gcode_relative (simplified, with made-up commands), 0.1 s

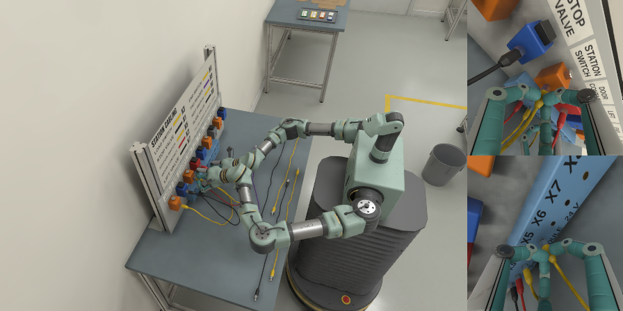R 722 2 60, 85 3 -52, -52 -2 -85, 6, tips 0 -2 126, 14 8 134, -13 7 134. L 724 147 176, 87 -5 -49, 49 -3 87, 8, tips 0 5 128, 14 -8 133, -14 -7 133. Base. Camera 265 911 1299, 23 -62 -75, -95 -31 -3

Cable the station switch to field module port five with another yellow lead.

T1 G91 G1 X-1.1 Y0.1 Z0.0 A0.0 B-2.2 C-0.4 S10.2
T1 M100 (thumb) 0.0 -1.8 -0.1
T1 M100 (index) 1.5 1.2 -0.4
T1 M100 (middle) -1.1 1.1 -0.3
T2 G91 G1 X-0.8 Y-0.2 Z-0.1 A-0.3 B-2.2 C0.7 S11.6
T2 M100 (thumb) 0.0 2.0 0.1
T2 M100 (index) 1.1 -0.9 0.1
T2 M100 (middle) -1.5 -1.0 0.1
